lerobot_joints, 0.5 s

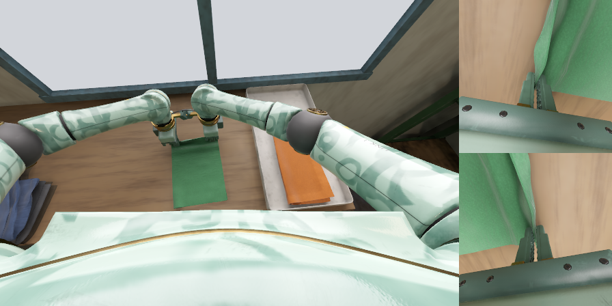R joints 62 -9 -83 51 85 -93 -10, 467 69 805, 0 1 -100, 99 16 0, 7. L joints 60 40 -84 92 88 -88 0, 447 209 804, 0 -1 -100, -99 -16 0, 6. Torso joints 370. Base. Head 0 64. Camera 117 0 1385, 44 0 -90, 0 -100 0
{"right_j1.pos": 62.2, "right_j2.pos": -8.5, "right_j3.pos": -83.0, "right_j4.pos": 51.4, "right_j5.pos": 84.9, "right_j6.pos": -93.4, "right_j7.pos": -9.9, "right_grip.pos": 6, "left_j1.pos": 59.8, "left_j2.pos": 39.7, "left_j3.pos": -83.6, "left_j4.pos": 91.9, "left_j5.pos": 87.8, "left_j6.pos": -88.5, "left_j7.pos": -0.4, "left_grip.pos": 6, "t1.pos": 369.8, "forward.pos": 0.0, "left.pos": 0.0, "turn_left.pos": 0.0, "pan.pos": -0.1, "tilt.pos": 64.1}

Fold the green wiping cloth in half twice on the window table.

{"right_j1.pos": 63.1, "right_j2.pos": -1.5, "right_j3.pos": -84.3, "right_j4.pos": 70.9, "right_j5.pos": 86.8, "right_j6.pos": -100.4, "right_j7.pos": 4.1, "right_grip.pos": 5, "left_j1.pos": 61.3, "left_j2.pos": 44.4, "left_j3.pos": -84.3, "left_j4.pos": 104.5, "left_j5.pos": 87.3, "left_j6.pos": -92.0, "left_j7.pos": 8.7, "left_grip.pos": 5, "t1.pos": 369.8, "forward.pos": 0.0, "left.pos": -0.1, "turn_left.pos": 0.0, "pan.pos": -0.1, "tilt.pos": 64.0}
